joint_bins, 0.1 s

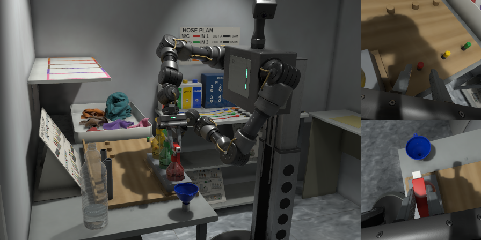R joints 104 -13 -120 81 -29 15 -78, 489 201 199, -2 50 -87, 100 4 0, 21. L joints 22 -7 -71 99 38 -74 2, 456 -154 77, 59 -39 -70, -56 -83 0, 36. Torso joints 805. Base. Camera 860 1463 695, -28 -92 -29, -96 29 2

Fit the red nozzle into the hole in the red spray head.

128 128 128 128 128 128 128 0 128 127 129 127 127 128 128 83 128 128 128 128
